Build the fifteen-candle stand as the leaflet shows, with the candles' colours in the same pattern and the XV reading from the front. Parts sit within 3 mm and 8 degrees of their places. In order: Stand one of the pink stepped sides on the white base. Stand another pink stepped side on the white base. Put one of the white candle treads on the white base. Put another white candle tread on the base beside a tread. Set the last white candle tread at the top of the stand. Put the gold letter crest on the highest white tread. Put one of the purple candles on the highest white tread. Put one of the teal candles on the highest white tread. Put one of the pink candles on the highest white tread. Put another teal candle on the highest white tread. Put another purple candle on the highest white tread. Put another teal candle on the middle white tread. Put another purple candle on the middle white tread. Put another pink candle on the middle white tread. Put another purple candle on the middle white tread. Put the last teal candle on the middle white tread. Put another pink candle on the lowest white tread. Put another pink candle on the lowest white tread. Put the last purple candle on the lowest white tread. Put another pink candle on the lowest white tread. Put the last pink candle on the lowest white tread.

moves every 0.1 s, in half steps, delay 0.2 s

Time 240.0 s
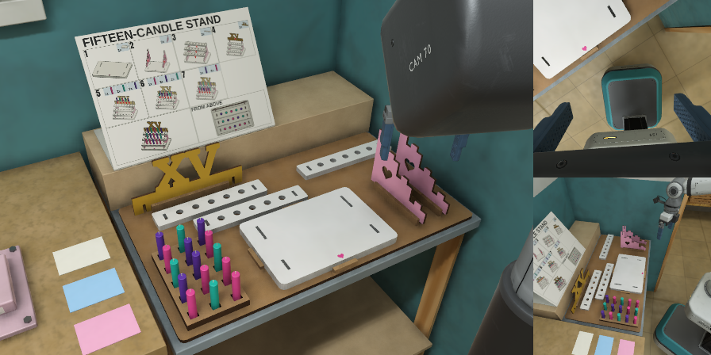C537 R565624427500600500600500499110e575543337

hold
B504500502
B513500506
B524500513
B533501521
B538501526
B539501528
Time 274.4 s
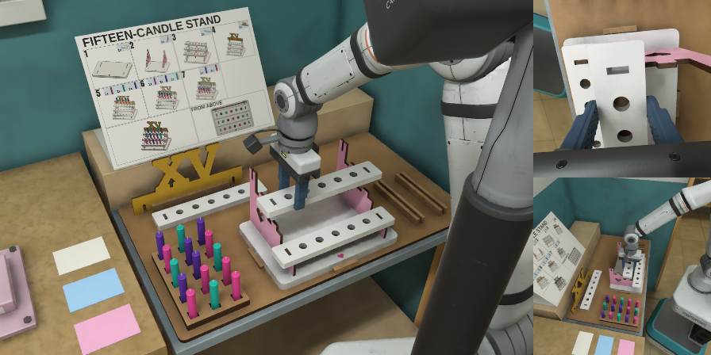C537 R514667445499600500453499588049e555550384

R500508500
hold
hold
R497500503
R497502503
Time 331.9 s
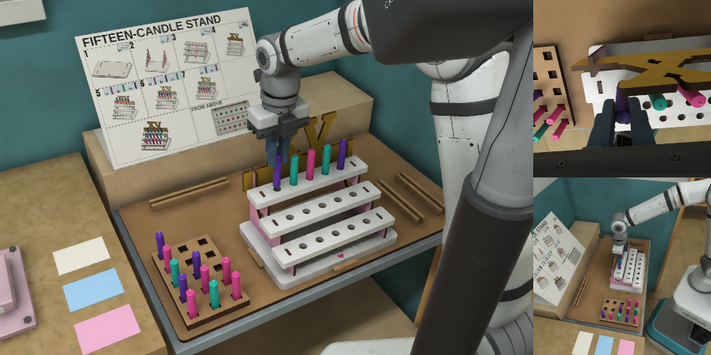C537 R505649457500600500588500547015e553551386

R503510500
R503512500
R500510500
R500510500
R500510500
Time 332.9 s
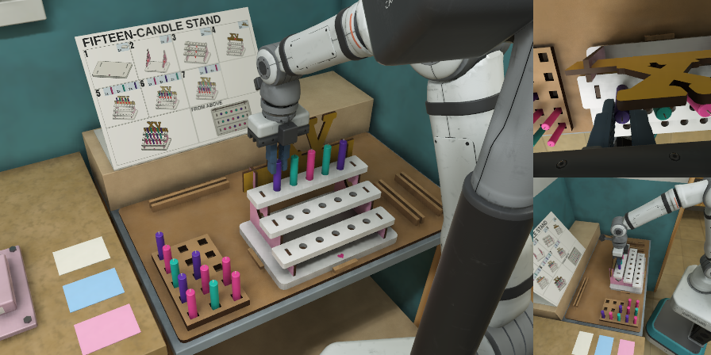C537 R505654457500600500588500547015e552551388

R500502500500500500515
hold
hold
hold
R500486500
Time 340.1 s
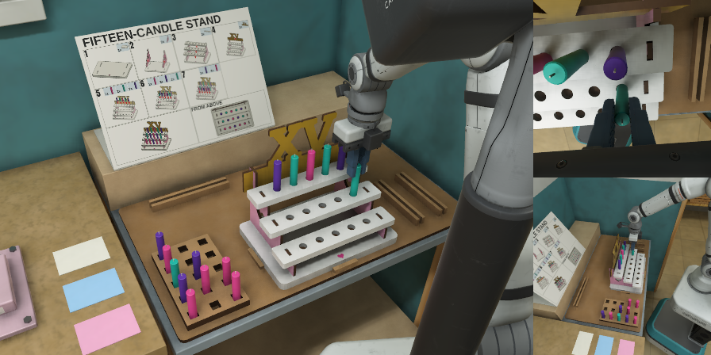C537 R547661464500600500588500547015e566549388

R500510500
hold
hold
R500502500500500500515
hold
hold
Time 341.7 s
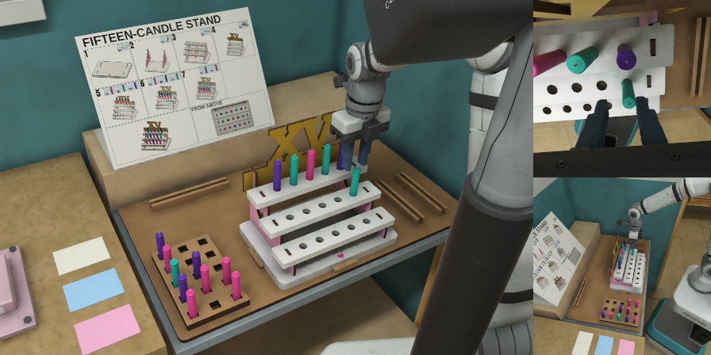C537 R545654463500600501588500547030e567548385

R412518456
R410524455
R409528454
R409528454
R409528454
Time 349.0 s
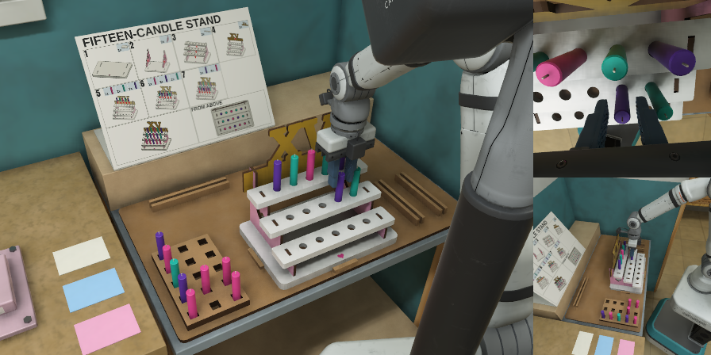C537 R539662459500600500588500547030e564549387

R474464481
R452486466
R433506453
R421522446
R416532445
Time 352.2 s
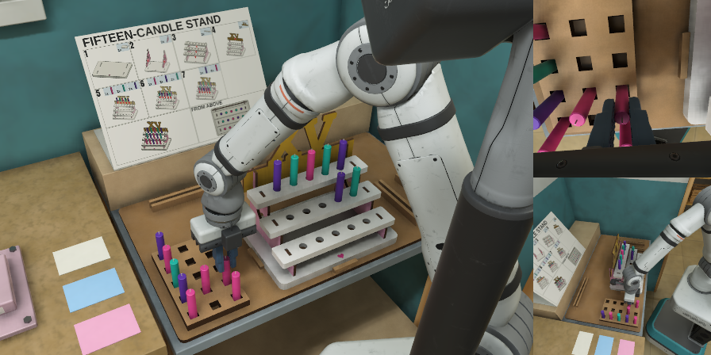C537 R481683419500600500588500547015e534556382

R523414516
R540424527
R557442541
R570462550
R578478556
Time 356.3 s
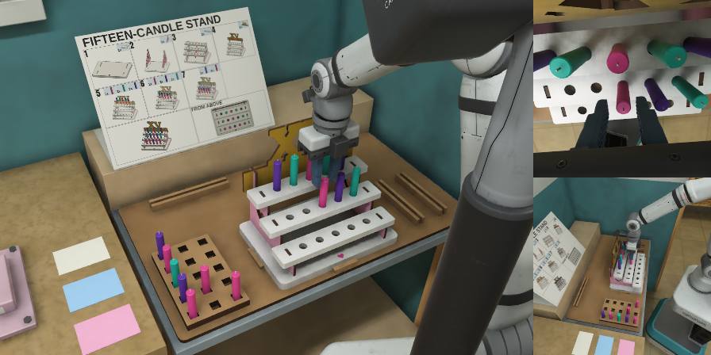C537 R529657454500600500588500547030e562548382

R430502453
R418518446
R415526443
R413530442
R413530442
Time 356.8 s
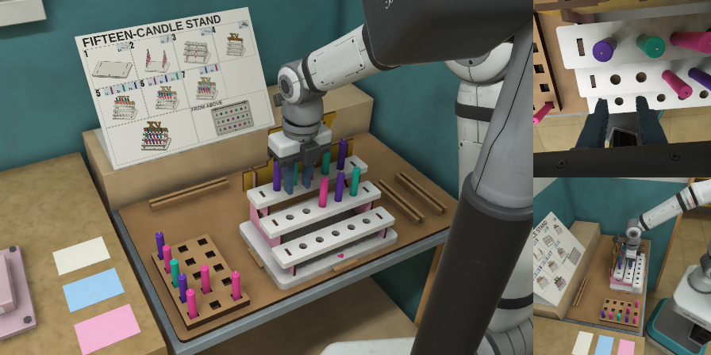C537 R510657441501600501588499547030e558547378

R413530442
R412530444
R412532444
R412532444
R413530442
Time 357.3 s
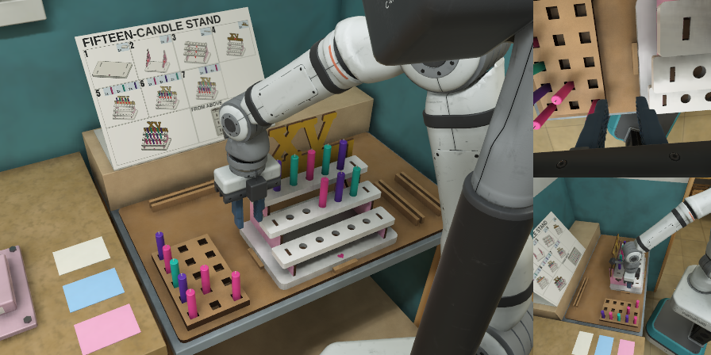C537 R487665425501600501588499547030e545550378

R413530442
R418532446
R425536452
R450540467
R474544484
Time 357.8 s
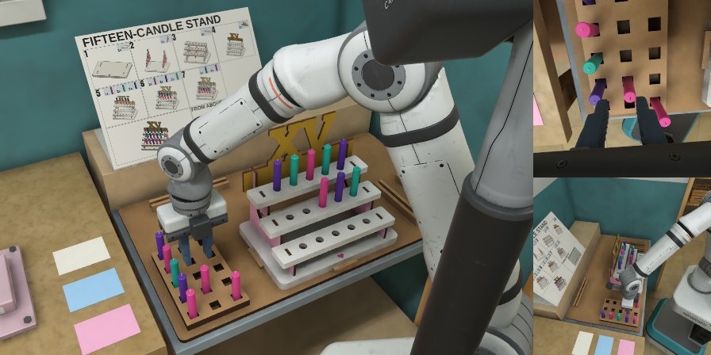C537 R466673411501600501588499547030e533555377

R490544497
R497540500
R500524500
hold
hold
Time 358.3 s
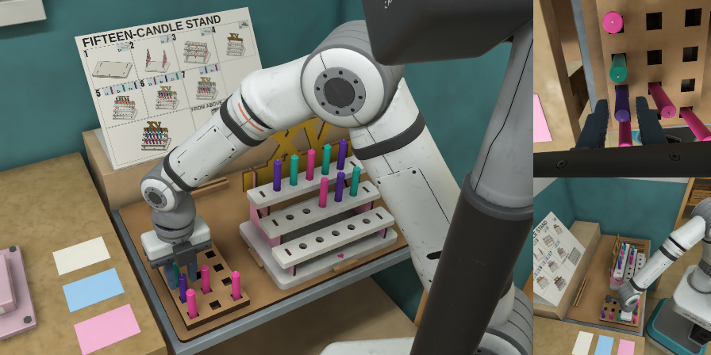C537 R461684408500600501588499547030e523561379

R500500500500500500471
hold
hold
hold
hold
hold
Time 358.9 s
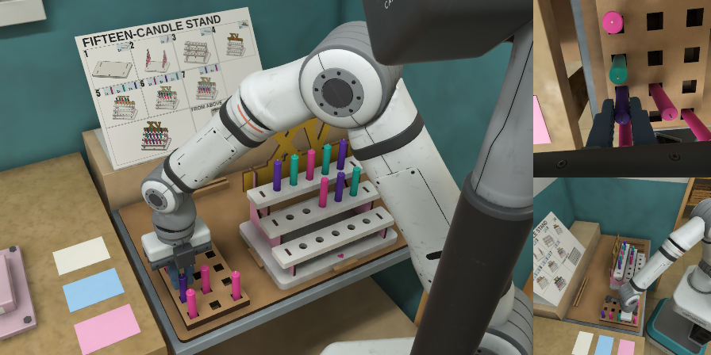C537 R461684408500600501588499547015e523561379

R500496500
R501478498
R501456498
R504430501
R511416506
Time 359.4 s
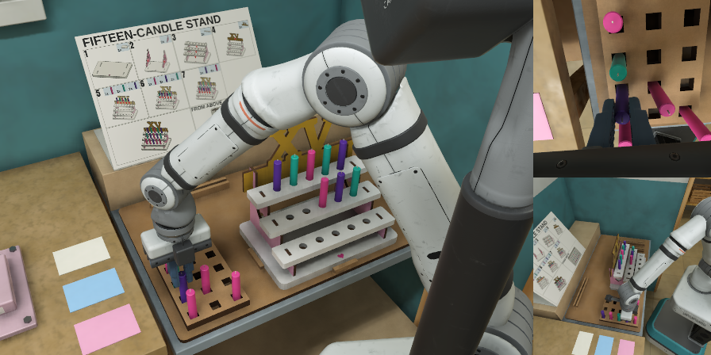C537 R461681408500600501588499547015e524560378

R527414517
R543424530
R560444541
R573462549
R581478556
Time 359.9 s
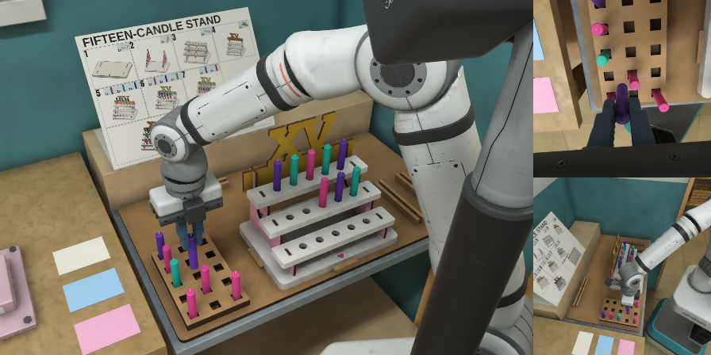C537 R470659414500600500588500547015e540551374

R583488557
R583494557
R584494558
R584492558
R584492558
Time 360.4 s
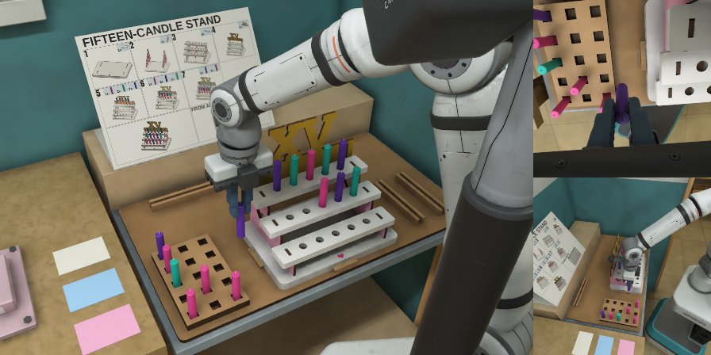C537 R490655428500600500588500547015e550548375

R583492557
R581494556
R576498552
R567504544
R544514531
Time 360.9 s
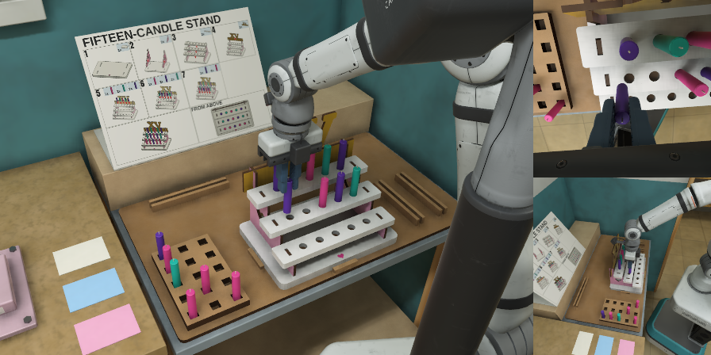C537 R514653445500600500588500547015e559547378

R523522516
R508516506
R502506501
hold
hold
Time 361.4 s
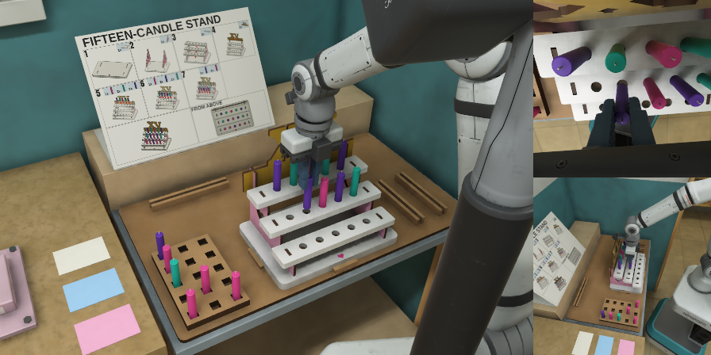C537 R521657450500600500588500547015e560548380

R500506500
R500512500
R500514503
R499510502
R500508500
R501510498
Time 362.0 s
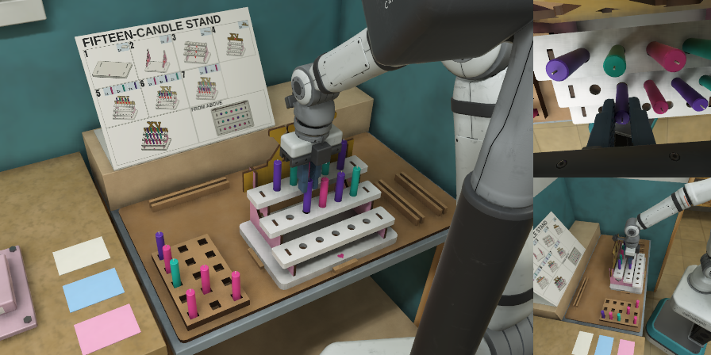C537 R521660450500600500588500547015e559548382

R500512500
R500512500
hold
hold
hold
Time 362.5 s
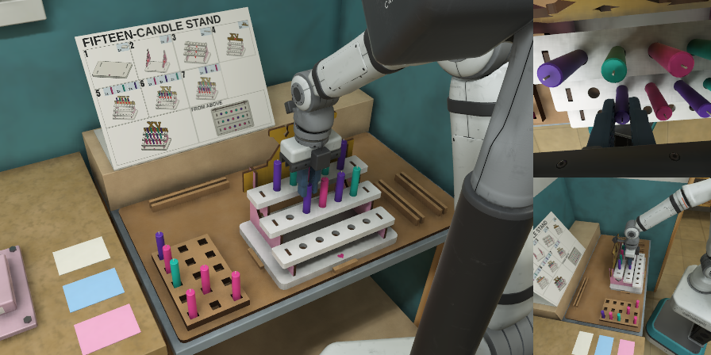C537 R521662450500600500588500547015e559549383

R500500500500500500515
hold
hold
hold
hold
hold
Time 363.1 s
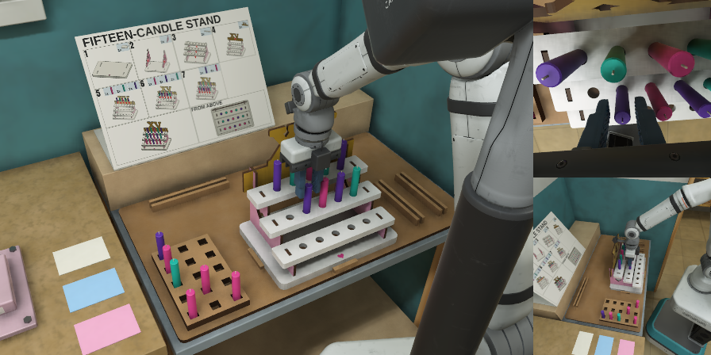C537 R521662450500600500588500547030e559549383

R500488500
R500466500
R494454495
R480456489
R457474480
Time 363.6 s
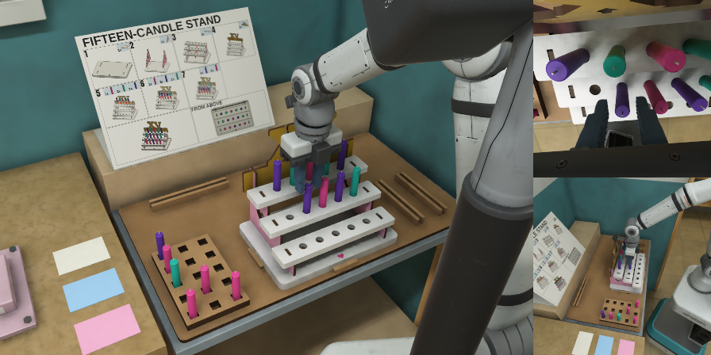C537 R521658450500600500588500547030e559548382

R433498469
R416518457
R409528454
R407534455
R407536455
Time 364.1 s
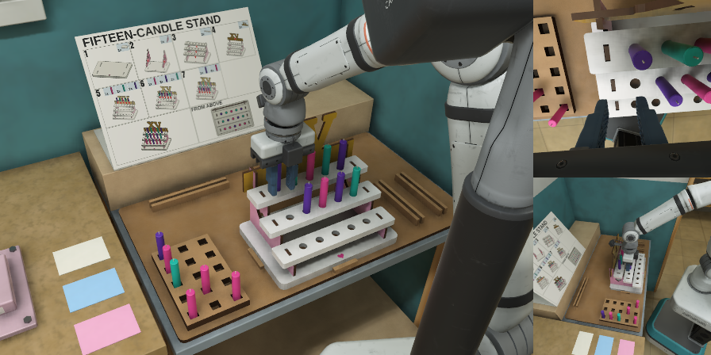C537 R505656441501600501588499547030e556548379

R406536454
R404536453
R406536454
R406536454
R409538454
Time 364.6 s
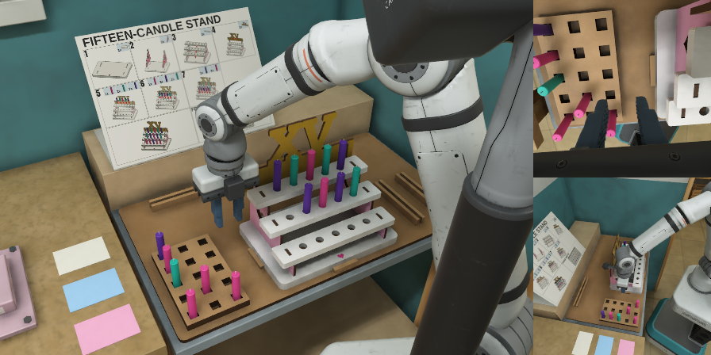C537 R479665429501600501588499547030e542552381

R412540456
R430542466
R457544480
R481546492
R494544498
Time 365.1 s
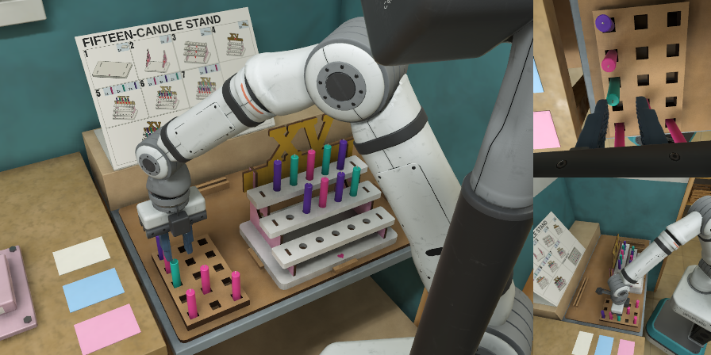C537 R457676418501600501588499547030e525561382

R498534499
hold
hold
hold
R502500501
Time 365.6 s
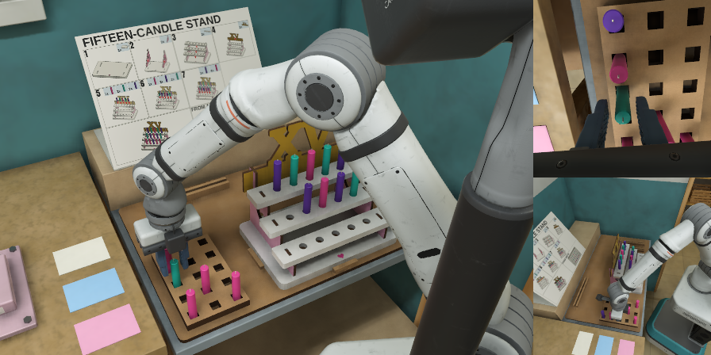C537 R456684417500600501588499547030e519565384

hold
R502500501
hold
hold
R500500500500500500471
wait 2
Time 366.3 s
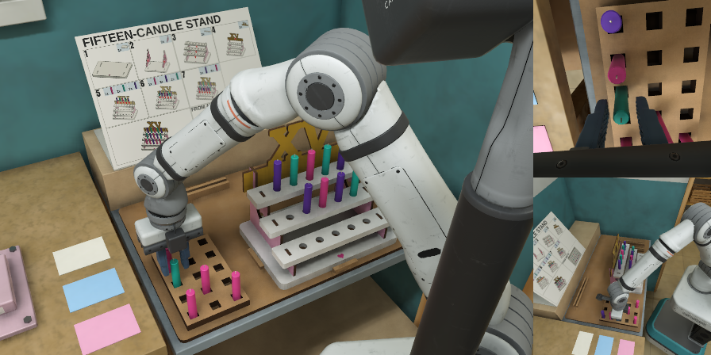C537 R456684417500600501588499547030e520565384

hold
hold
hold
R500496500
R500480500
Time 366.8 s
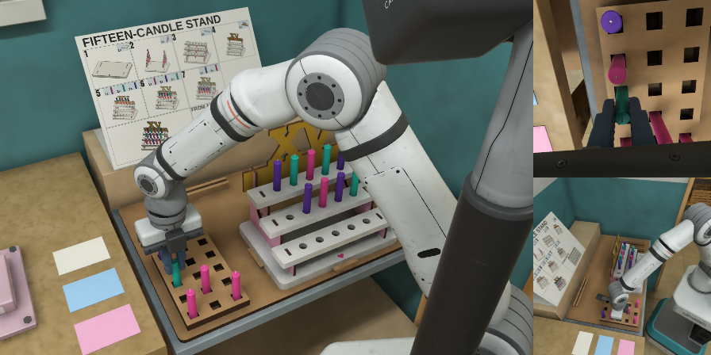C537 R456685417500600501588499547015e519565384

R503462500
R516454505
R530456514
R551458526
R570458534
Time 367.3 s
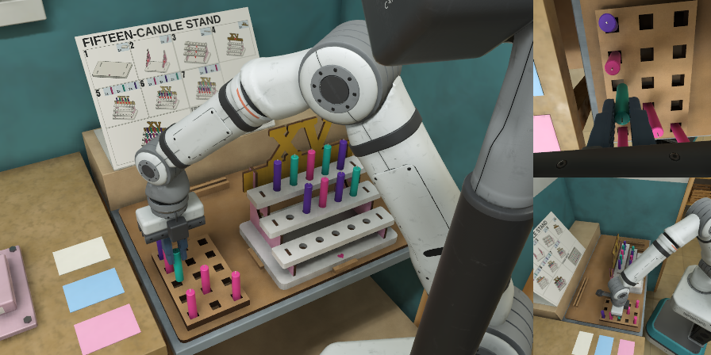C537 R458677418500600501588500547015e523562382

R582458538
R584460540
R584462540
R584462540
R584460540
